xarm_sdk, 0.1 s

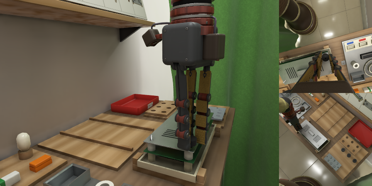R 569 -50 908, -1 0 -100, 78 63 -1, 24. Camera 705 248 1056, -16 -96 -22, -98 18 -3
arm.set_servo_cartesian([568.7, -50.4, 908.0, -179.6, -0.3, 128.8])
arm.set_gripper_position(158)

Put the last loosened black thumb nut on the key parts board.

arm.set_servo_cartesian([569.0, -51.7, 908.5, -179.5, -0.3, 158.3])
arm.set_gripper_position(139)
